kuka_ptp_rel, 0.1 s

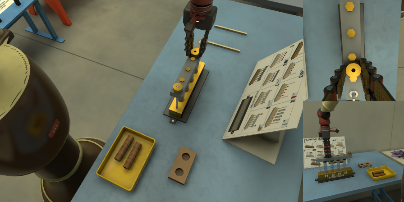R joints -36 36 35 63 0 45 -45, 590 403 1026, 0 0 -100, -99 17 0, 29. Torso joints 422. Camera 648 -201 1668, -20 48 -86, 96 28 -7

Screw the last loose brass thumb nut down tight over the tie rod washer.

PTP_REL {A1 0.00, A2 -0.84, A3 -0.24, A4 0.37, A5 0.00, A6 0.69, A7 0.01}
GRIP(22.9)
